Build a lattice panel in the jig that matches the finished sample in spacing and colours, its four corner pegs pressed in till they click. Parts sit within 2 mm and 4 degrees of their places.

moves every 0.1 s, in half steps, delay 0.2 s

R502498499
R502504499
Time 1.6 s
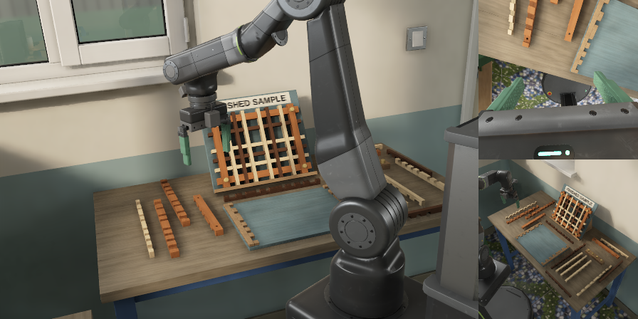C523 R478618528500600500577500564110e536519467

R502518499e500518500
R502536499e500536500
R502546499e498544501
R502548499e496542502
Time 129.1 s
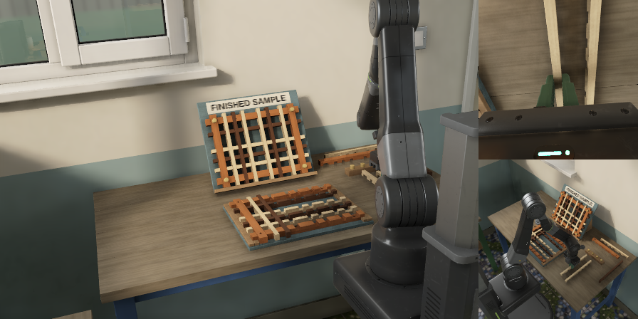C523 R609673587500600500595500530011e592538537

R459454487500452500500
R440474483500434500500
R425490478500422500500
R417496475500416500500
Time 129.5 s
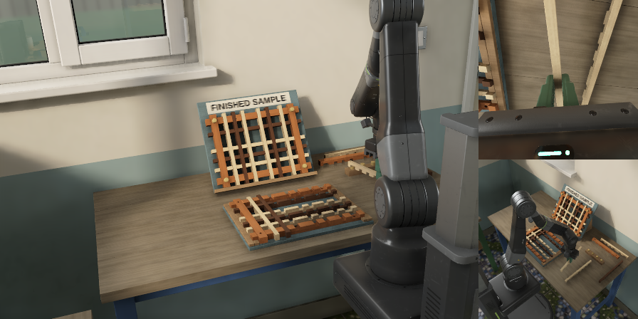C523 R600664584500600500580500561011e589534526

R414496474498414501500
R417498475498414501500
R418500477498414501500
R421500478501414502500
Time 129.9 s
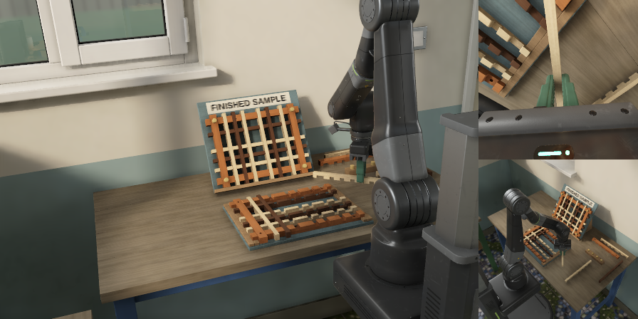C523 R582663579501600500528500596011e583533521

R419500479501414502500
R418500477499416503500
R417502480498416501500
R417500480498414501500
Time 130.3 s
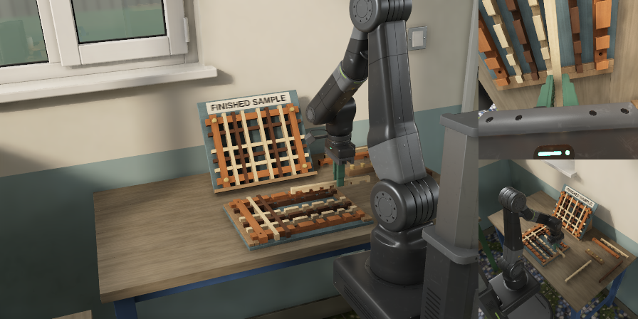C523 R565663575501600500464500593011e577533518

R416500478499414503500
R415500476499414503500
R415500476499414503500
R416502478499414503500
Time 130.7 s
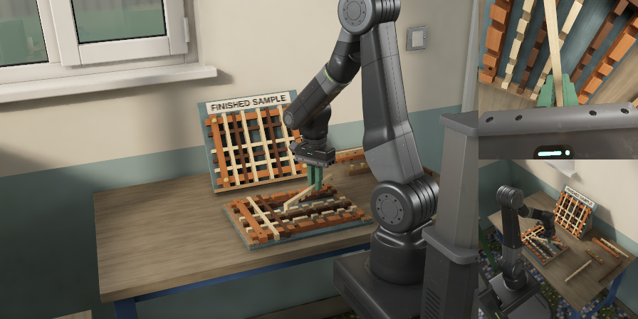C523 R546663570501600500415501553011e571534517

R420504481499416503500
R429510483498424501500
R443516485501436502500
R462522488501456502500
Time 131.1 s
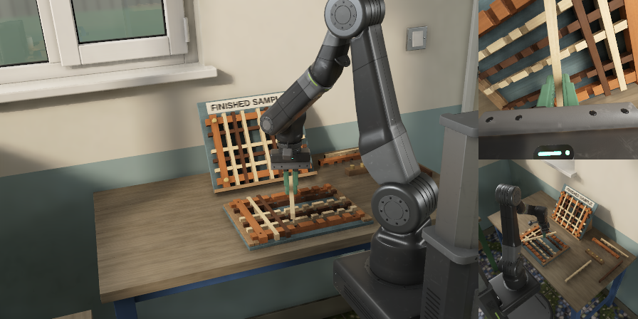C523 R529665566501600499400501494011e563535517

R477522493499474503500
R489518496498488501500
R497510499
hold
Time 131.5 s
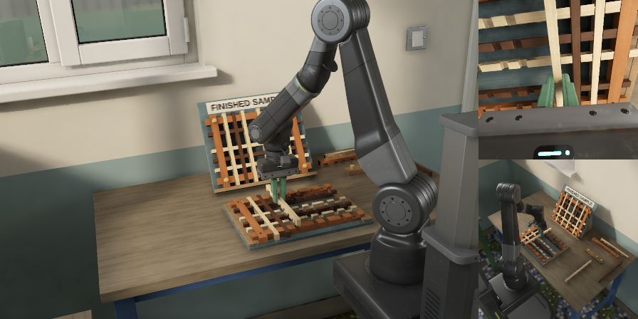C523 R523669564501600499404500470011e557538519

R502500499
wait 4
R504498498
hold
hold
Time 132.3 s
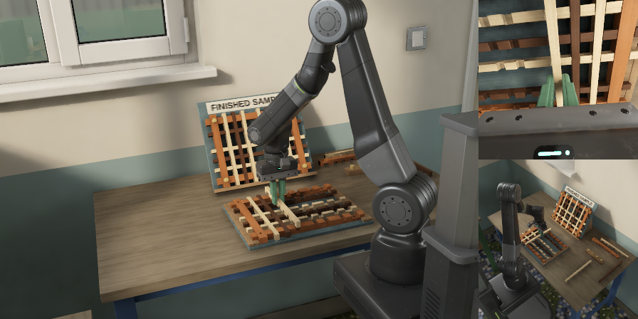C523 R523670564501600499404500471011e557538519

hold
R503502501
R503506501
R503508501
R502508499
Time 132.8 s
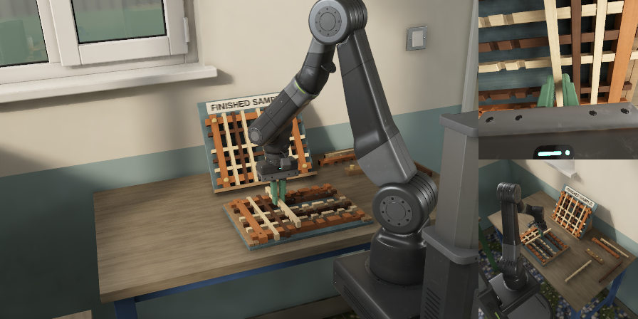C523 R524671564501600499404500471011e556538519

R502508499
R502508499
R500510500
R500510500
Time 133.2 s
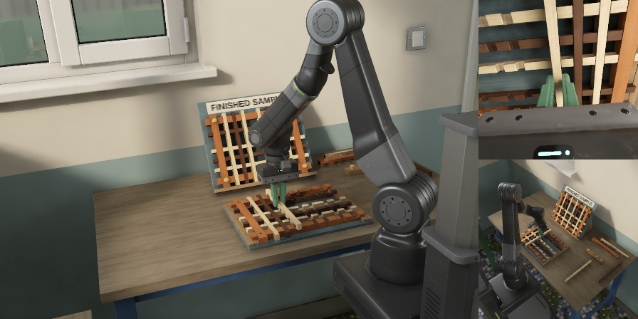C523 R524672564501600499404500470011e555539520

R501510497
R501510497
R501514497
R500500500
hold
R501500497
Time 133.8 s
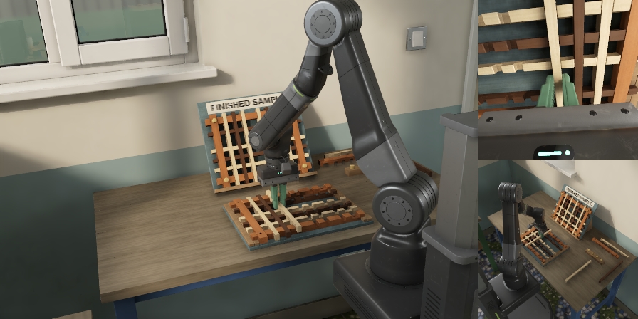C523 R524673564500600500404500470012e554539521

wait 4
R500500500
hold
R499502503
R498502501
R499502498
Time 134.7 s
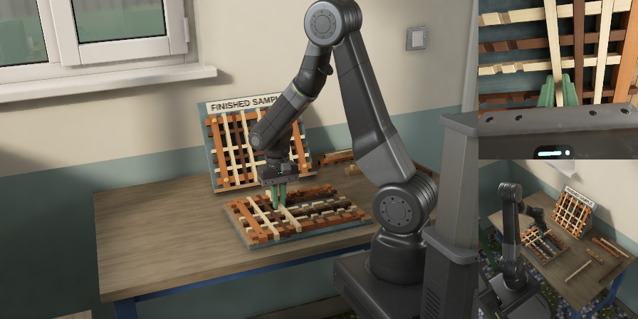C523 R524673564501600499404500470011e554539521

hold
R500502496
hold
R501502493
hold
R502504495
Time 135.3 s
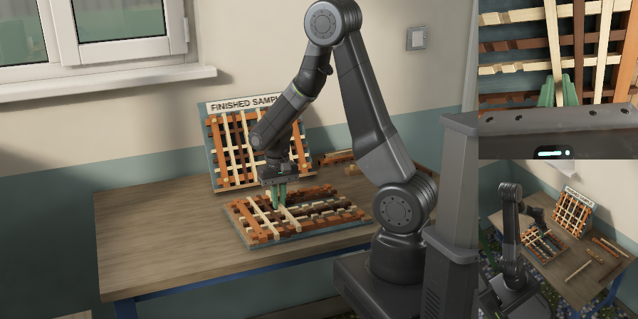C523 R524673564501600499404500470011e554539521

R501502497
hold
R500500500
R499500503
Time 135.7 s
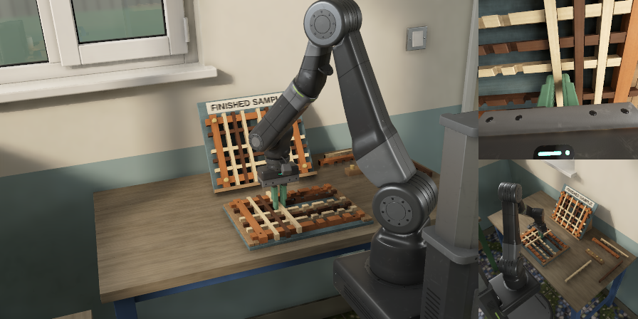C523 R524674563501600499404500470011e554539521

hold
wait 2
R500500500
R500504500
R500508500
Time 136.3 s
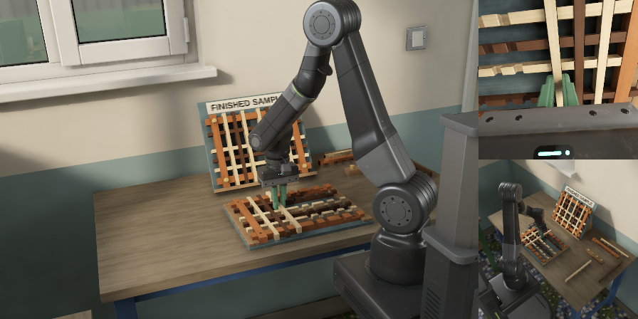C523 R524674564501600499404500470011e554540521

R500510500
R498508501
hold
hold
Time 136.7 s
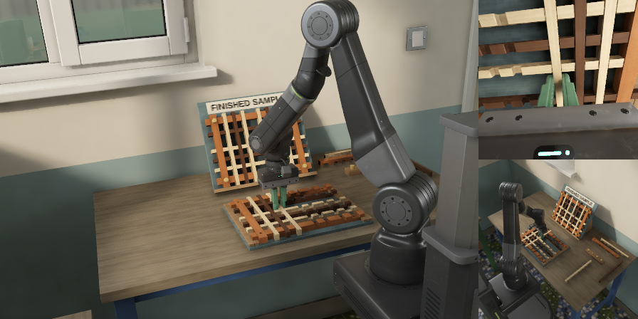C523 R524676564501600499404500470011e553540522

R500502500
R500500500500500500514
R500500500500500500507
hold
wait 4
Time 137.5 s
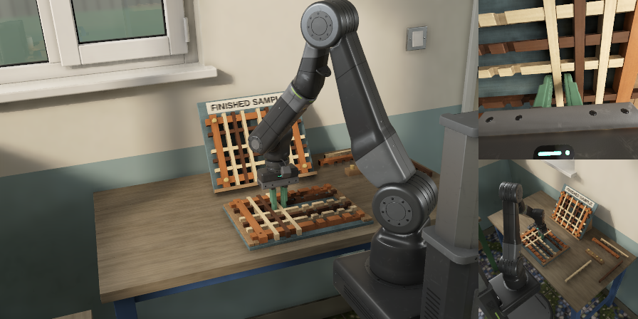C523 R524676564501600499404500470018e553540522

hold
R502488499
R504476498
R512456501501510502500
R524440509500522500510
R546432519500544500500
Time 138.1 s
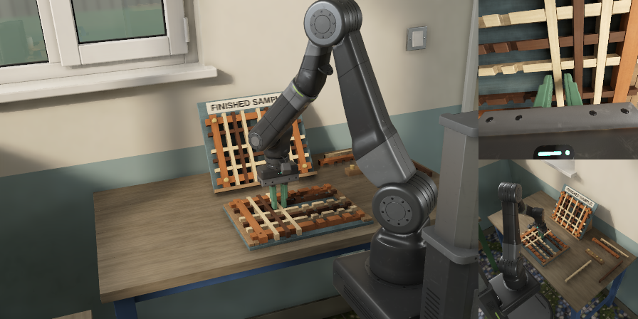C523 R524671564500600499404500473018e557538519

R569434529502566499500
R592442532502586499500
R608452532499600498500
R615472533499606498500
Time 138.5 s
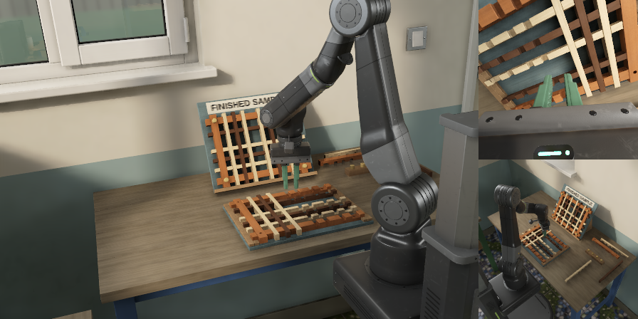C523 R538657569500600500402500519028e571533513

R617488534501606497500
R616498535501604497500
R614502537501606497500
R615502539501606497500
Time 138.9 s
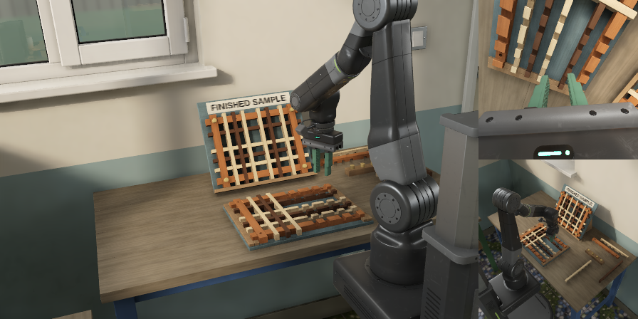C523 R563653577500600499444500583028e581531512

R618502540501606497500
R615500539501606497500
R613498538501606497500
R614498537501604497500
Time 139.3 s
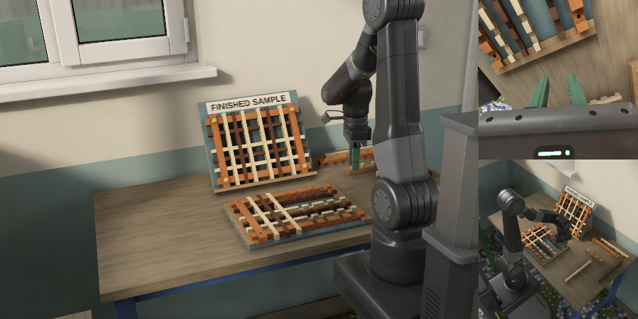C523 R588653585500600499520501598028e586532517

R614502537501604497500
R601500532500594500500
R583498525500580500500
R557498516501558497500
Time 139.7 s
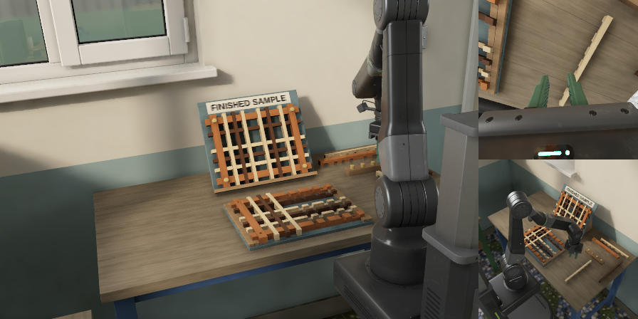C523 R611653592499600499582501558028e593534525

R535502511501536497500
R515500504499516498500
R503500501
hold
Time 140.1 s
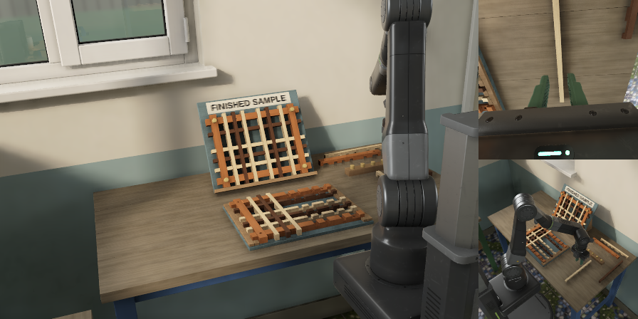C523 R620653595500600499595500530028e596535528

R499500498502500499500
hold
hold
hold
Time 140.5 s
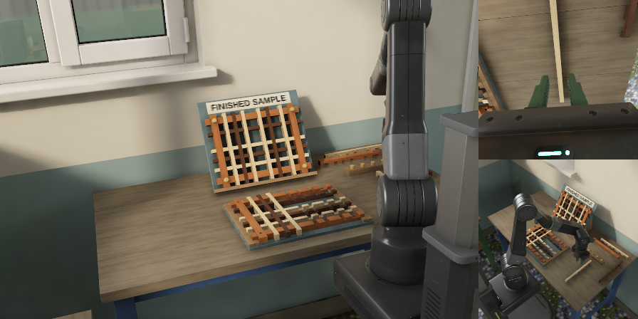C523 R620653595500600500595500530028e595535528

hold
R497498499
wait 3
R500510491
R504524483
R508544479
